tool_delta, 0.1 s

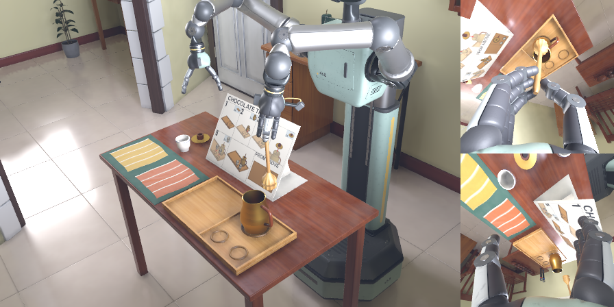R -178 804 1788, 2 98 -17, 99 0 12, 126, tips 0 -75 145, 23 74 147, 0 74 147, -23 74 147. L 54 747 1279, -17 98 5, -17 2 -99, 8, tips 0 13 145, 23 -7 146, 0 -13 147, -23 -6 146. Base. Camera 1883, -4 53 84, 100 8 0

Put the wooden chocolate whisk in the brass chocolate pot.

R501499500 L465511511498500495492t500497499i500499500m500505498r500499500
